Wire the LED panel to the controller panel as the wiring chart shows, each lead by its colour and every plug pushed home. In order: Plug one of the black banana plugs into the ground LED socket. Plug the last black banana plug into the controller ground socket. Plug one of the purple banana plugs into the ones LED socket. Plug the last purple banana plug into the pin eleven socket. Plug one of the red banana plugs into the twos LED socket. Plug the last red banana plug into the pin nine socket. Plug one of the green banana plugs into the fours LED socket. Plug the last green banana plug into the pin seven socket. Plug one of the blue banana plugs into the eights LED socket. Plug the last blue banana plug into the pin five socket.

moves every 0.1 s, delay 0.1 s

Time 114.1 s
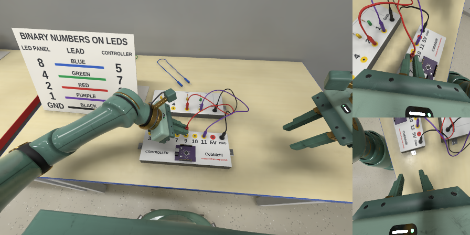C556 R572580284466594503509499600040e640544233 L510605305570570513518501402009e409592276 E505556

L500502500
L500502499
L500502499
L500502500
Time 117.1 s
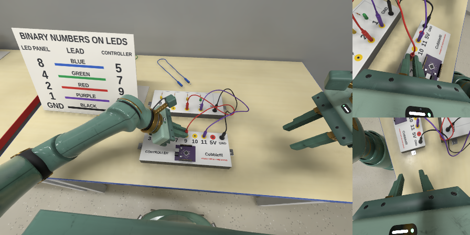C556 R572580284466594503509499600040e640544233 L510611305570570513518500402009e409595272 E505556

L499497500
L495493499
L488489497
L480483496
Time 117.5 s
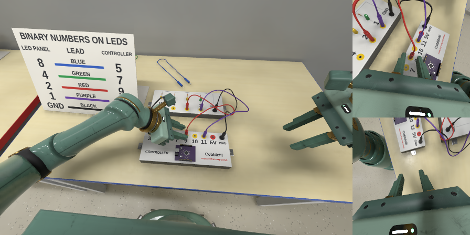C556 R572580284466594503509499600040e640544233 L509609305570570513518500402028e408594273 E505556

L472478495
L464474494
L459471493500500500506
L457473493e459469483
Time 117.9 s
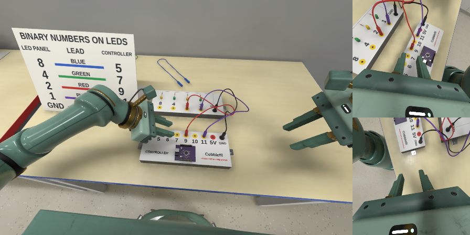C556 R572580284466594503509500600040e640544233 L496599303570570513518501402028e397587272 E505556

L456477494499500500500
L453483495497498505500
L451488496494496510500
L449492497493494513500
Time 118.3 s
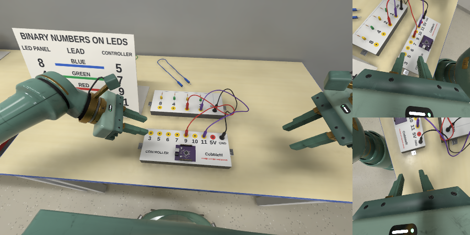C556 R572580284466594503509500600040e640544233 L477590301566574513520499402034e380572264 E505556

L447494498492494514500
L445496499492494514500
L444496500492494514500
L443496499492493515500
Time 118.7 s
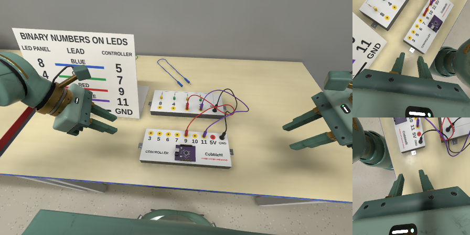C556 R572580284466594503509500600040e640544233 L455588300550586510530494405034e370553256 E505556

L443496499492493515500
L443495498492494515500
L443495498492494515500
L443495497492494515500
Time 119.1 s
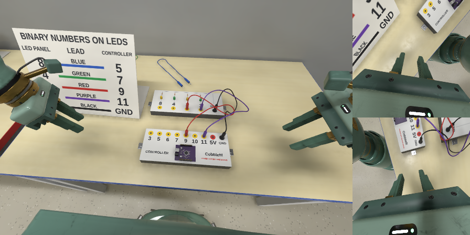C556 R572580284466594503509499600040e640544233 L432586299530595504540491409034e366539247 E505556

L443495497492493514500
L445494495492493514500
L446494492492493514500
L447493489492493512500
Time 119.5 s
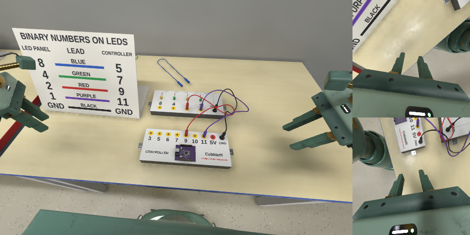C556 R572580284466594503509499600040e640544233 L409584298512599495551490414034e365530240 E505556

L447491485492492511500
L448490482492492511500
L448490480492492511500
L449490477492492510500e506479484
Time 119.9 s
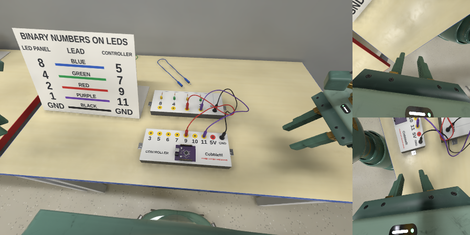C556 R572580284466594504509499600040e640544234 L387580291498599484561489422034e366519233 E505556

L450490474492492511500
L451489472491492511500
L452488471491491510500
L453488470492491510500e507485488
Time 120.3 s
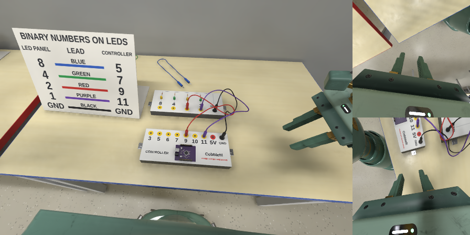C556 R572580284466594504509499600040e640544234 L367575281486595472572490431034e369510226 E505556

L454488469492492511500
L456487467491491510500
L458487467491489509500
L459486465492488508500e505492494
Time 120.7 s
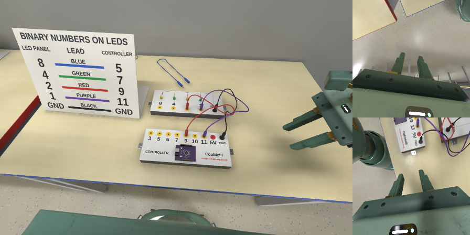C556 R572580284466594503509499600040e640544233 L349570268479589459581493442034e372504222 E505556

L459484463492488508500
L462483460492488509500
L467482460492487509500
L473479461493488507500e506491496
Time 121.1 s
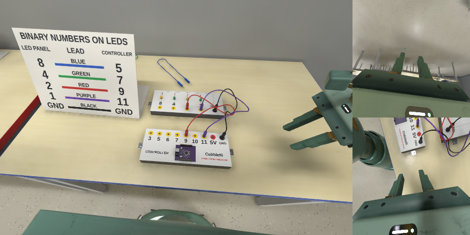C556 R572580284466594504509499600040e640544233 L333564252478581446591497458034e374500219 E505556

L478474463493488505500
L483468465494488504500
L487463467495488503500
L490462472496490501500e509487500
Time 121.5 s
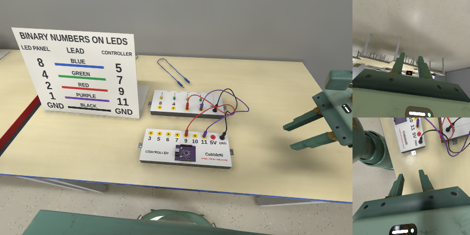C556 R572580284466594504509499600040e640544233 L325552237483575436597500475034e378495218 E505556

L493465476497491501500
L495472482498493501500
L498479487498495501500
L499489493
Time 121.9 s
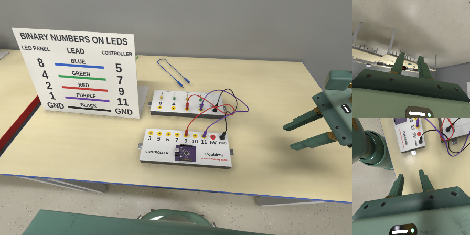C556 R572580284466594504509499600040e640544233 L322539228490572432599501487034e381490219 E505556

hold
hold
L500500500
hold
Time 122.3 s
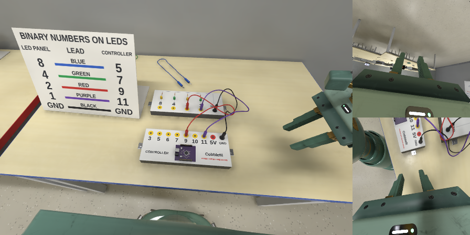C556 R572580284466594503509499600040e640544233 L322537227491571431599501488034e382489219 E505556

B500502496
B500505488
B500509478
B501512469
B501516460
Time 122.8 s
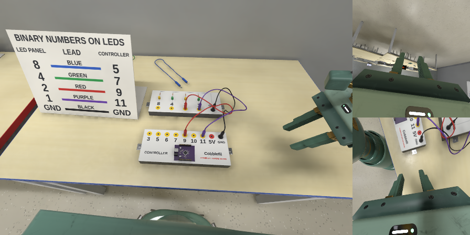C556 R572580284466594503509499600040e640544234 L322537227491571431599501488034e382489219 E505556

B501519452
B501522444
B502524438
B503527431
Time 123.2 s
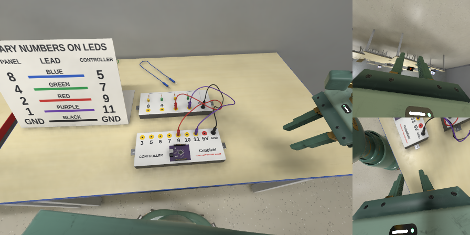C556 R572580284466594504509499600040e640544234 L322537227491571431599501488034e382489219 E505556

B503529426
B503531422
B503532419
B503533416
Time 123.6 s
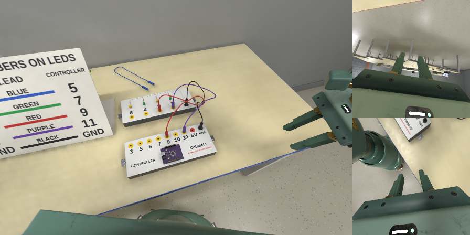C556 R572580284466594504509499600040e640544233 L322537227491571431599501488034e382489219 E505556

B503533415
B503533415
B503532416
B503532418
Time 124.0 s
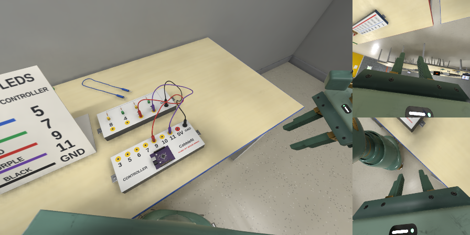C556 R572580284466594504509499600040e640544233 L322537227491571431599501488034e382489219 E505556

B503531422
B503529426
B503527430
B502525437
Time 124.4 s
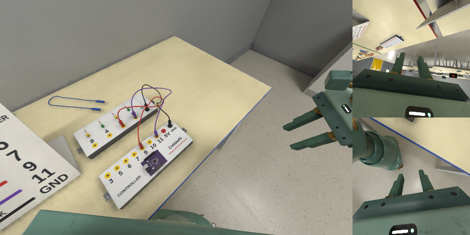C556 R572580284466594504509499600040e640544233 L322537227491571431599501488034e382489219 E505556

B501523443
B501519451
B501516459
B501513468
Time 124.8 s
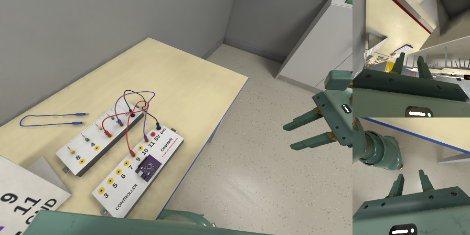C556 R572580284466594504509499600040e640544234 L322537227491571431599501488034e382489220 E505556

B501509477
B500505486
hold
hold
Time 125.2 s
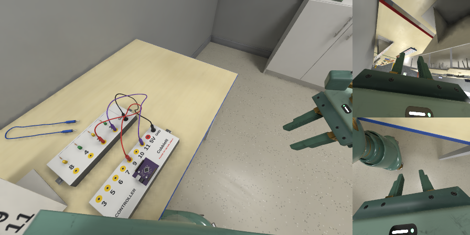C556 R572580284466594503509499600040e640544233 L322537227491571431599501488034e382489219 E505556

hold
hold
L500504499
L500509499
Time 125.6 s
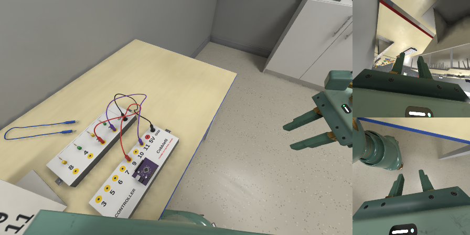C556 R572580284466594503509499600040e640544233 L322537227491571431599501488034e382489219 E505556

L499515498500499500500
L499520498
L499524497500499500500
L499527497500499500500
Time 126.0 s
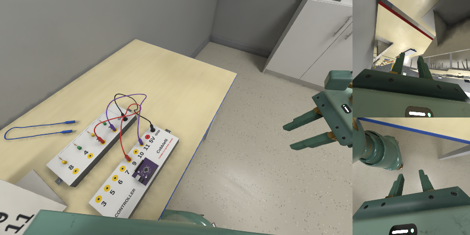C556 R572580284466594503509499600040e640544233 L322543226492571430599501489034e380491219 E505556

L498529497500498500500
L498529497500498500500e491516497
L499530497
L500530497500499500500
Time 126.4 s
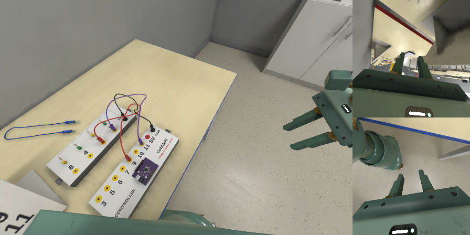C556 R572580284466594503509500600040e640544233 L321555225493571430600501491034e377497218 E505556

L499529497500498500500
L499530498
L498530497500499500500
L498530497500499500500
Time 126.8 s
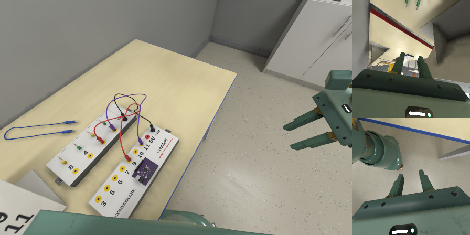C556 R572580284466594503509499600040e640544233 L320568224495571430600501493034e373503218 E505556

L498527498500499500500e492516501
L498523498501499500500
L499517498501499500500
L500512499
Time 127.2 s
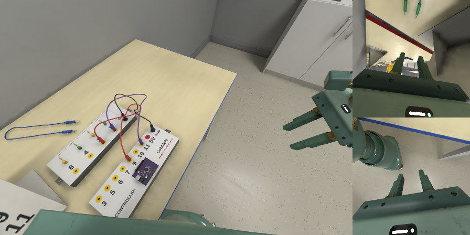C556 R572580284466594503509499600040e640544233 L320580223496571430600500495034e370509219 E505556

L500505500
hold
hold
hold
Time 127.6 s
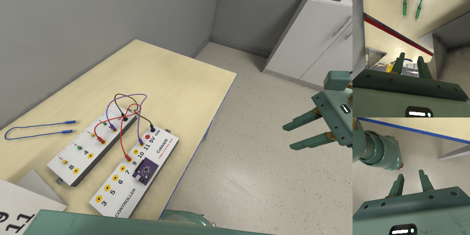C556 R572580284466594503509499600040e640544234 L319583223497571430600500496034e370511219 E505556

hold
L500500500
L501500500
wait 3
L499504500
L499509500
L499515501
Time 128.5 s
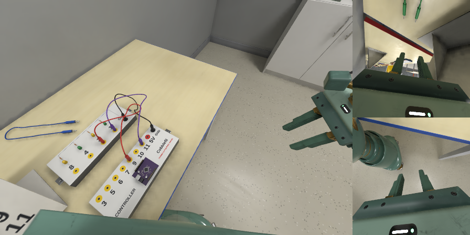C556 R572580284466594503509499600040e640544234 L320583223497571430600500496034e370511220 E505556

L499520501
L500525500500499500500
L501528500
L500529500
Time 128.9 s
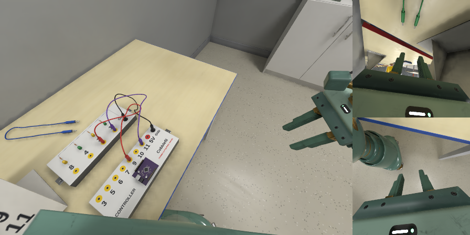C556 R572580284466594503509499600040e640544234 L319592224497571430600500496034e368516222 E505556

L499529500
L499526499
L499522499
L499516499
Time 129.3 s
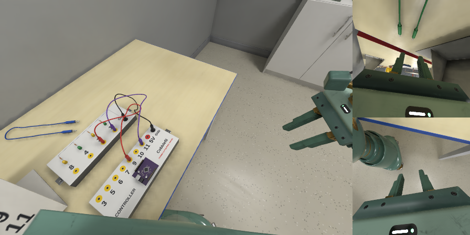C556 R572580284466594503509499600040e640544233 L319604223498571430600500497034e366522226 E505556

L499512499
L500506499
hold
hold
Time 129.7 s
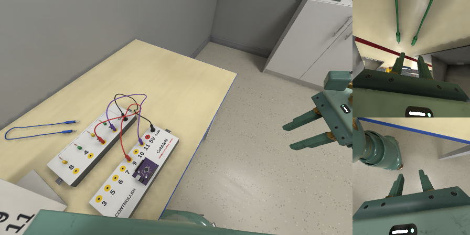C556 R572580284466594503509499600040e640544233 L319609223497571430600500497034e365525228 E505556

hold
L500502500
L499505500
L499509500
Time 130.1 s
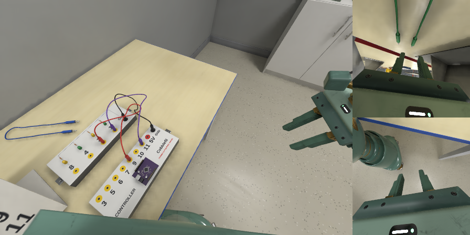C556 R572580284466594503509499600040e640544234 L319610223497571430600500497034e365525228 E505556

L499511500
L499514500
L499516499
L500515499
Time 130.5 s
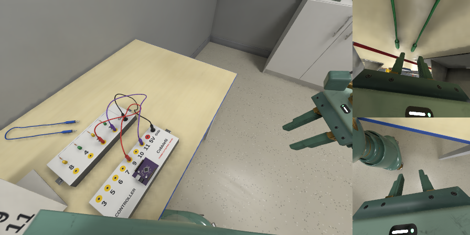C556 R572580284466594503509499600040e640544234 L318615223498571430600500497034e365529230 E505556

L500513500
L500509500
L500507500
hold
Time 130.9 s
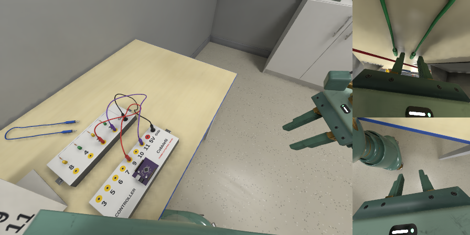C556 R572580284466594503509499600040e640544233 L318620223497571430600500497034e364532233 E505556

hold
L500501500500500500466
hold
hold
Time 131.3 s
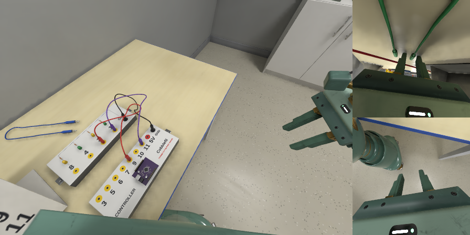C556 R572580284466594503509499600040e640544234 L318621223498571430600500497011e364533233 E505556

hold
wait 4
L501494499
L502486499e501490488
L502477498
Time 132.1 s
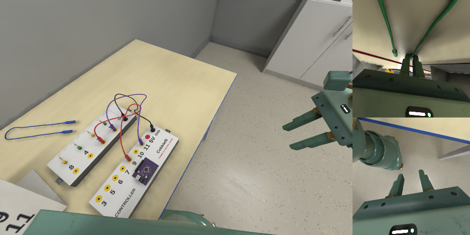C556 R572580284466594503509500600040e640544233 L318620223497571430600500496009e364532233 E505556

L503472498501500500500
L503465498502499500500
L503460499505498500500
L503458500509497500500
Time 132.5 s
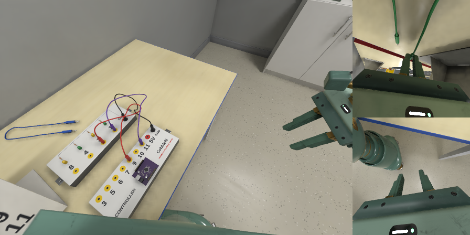C556 R572580284466594503509499600040e640544233 L319608223497572431600501496009e366524226 E505556

L503458501512497500500
L503457503514496500500
L503457504515495500500e515477472
L503458503515495500500
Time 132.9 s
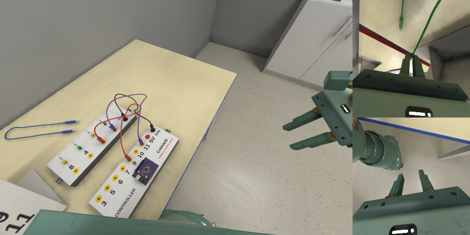C556 R572580284466594503509499600040e640544234 L321591223499582443600502501009e370511215 E505556

L503459502515496500500
L503459503514496501500
L503460504514496501500
L502462505515496500500
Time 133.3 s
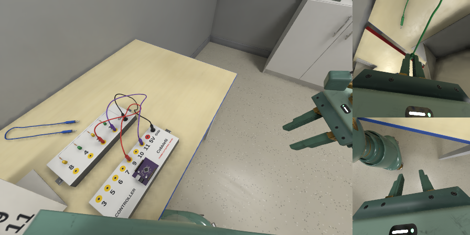C556 R572580284466594503509499600040e640544234 L322573225501593462600502507009e377503204 E505556

L501464504515496500500e512493484
L502466504514495502500e512497482
L503467505514493505500e511502479
L503468506514493506500e510507478
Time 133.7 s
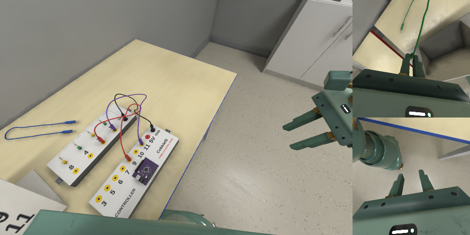C556 R572580284466594503509500600040e640544234 L323558227501598482599502514009e383499197 E505556

L503468505514493505500e507511479
L502468505514493505500e506513481
L502469505513493506500e504514483
L502470506513493506500e503515486
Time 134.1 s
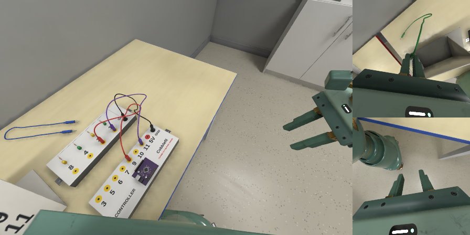C556 R572580284466594504509499600040e640544234 L324544229493600502597506525009e387503188 E505556

L502470507514493506500e501515488
L503471508514493505500e501514490
L504471508514493505500e501512491
L504472508513493506500e501512493
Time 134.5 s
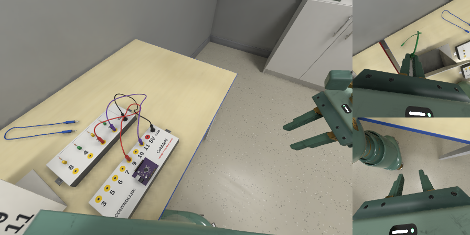C556 R572580284466594504509499600040e640544233 L325531232483596520593509537009e388509183 E505556

L503472508513493506500e499514494
L503473509514494506500e498515495
L503474508514493506500e497515496
L504475509514493506500e496517498
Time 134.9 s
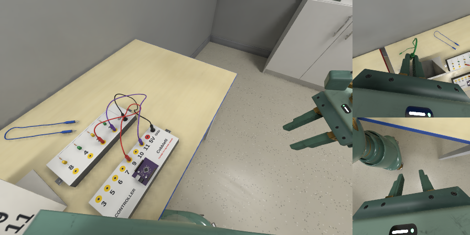C556 R572580284466594504509499600040e640544233 L327520235472589536588508547009e388514180 E505556

L504475510514493506500e494517500
L504477509514494506500e493518502
L504478508514494506500e492518504
L504480508512494505500e490518506
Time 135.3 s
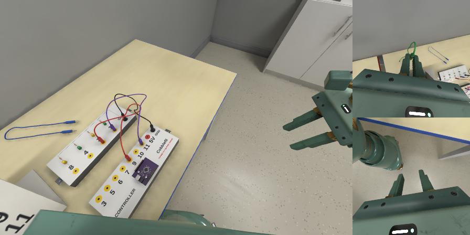C556 R572580284466594503509499600040e640544233 L328510239460577549582505557009e385521180 E505556

L503483508510494504500e490516508
L502488506508496504500
L502492504506497503500e494510506
L501495502
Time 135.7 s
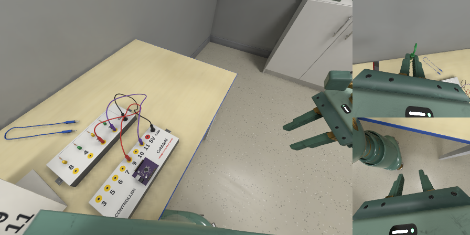C556 R572580284466594503509500600040e640544234 L330503242451566557577501564009e382527183 E505556

L500498500
hold
hold
hold
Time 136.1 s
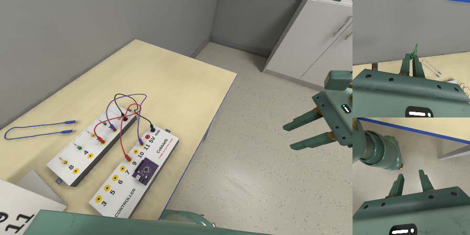C556 R572580284466594504509499600040e640544234 L330502243450564558576501565009e381529184 E505556

hold
hold
hold
hold
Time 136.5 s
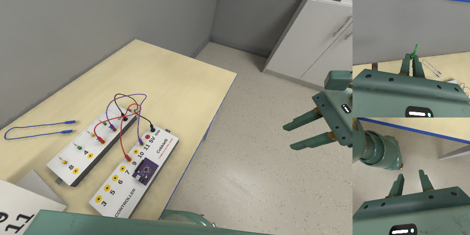C556 R572580284466594503509499600040e640544233 L330502243450564558576501565009e381528184 E505556

hold
hold
hold
hold
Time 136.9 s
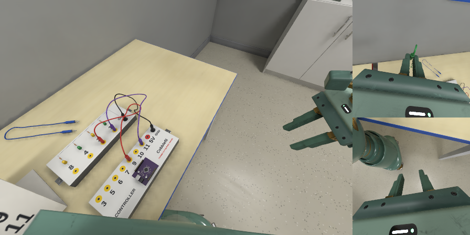C556 R572580284466594503509499600040e640544234 L330502243450564558576501565009e381528184 E505556

hold
hold
hold
hold
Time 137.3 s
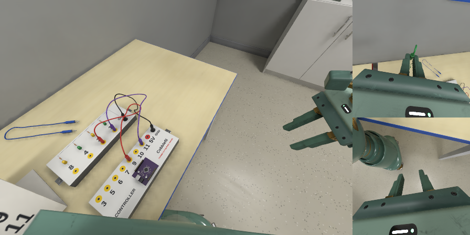C556 R572580284466594503509499600040e640544233 L330502243450564558576501565009e381528184 E505556

hold
hold
hold
hold
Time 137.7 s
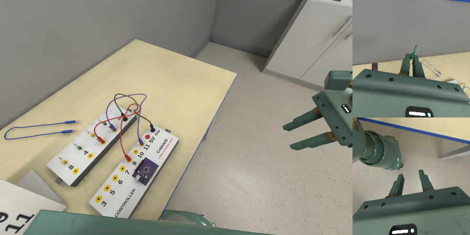C556 R572580284466594503509499600040e640544233 L330502243450564558576501565009e381528184 E505556

hold
hold
hold
hold
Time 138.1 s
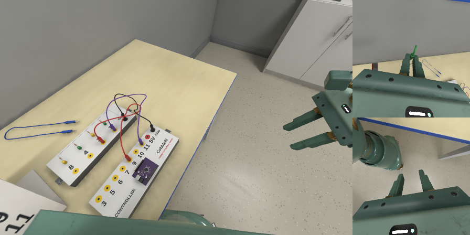C556 R572580284466594503509499600040e640544233 L330502243450564558576501565009e381528184 E505556

hold
hold
hold
hold
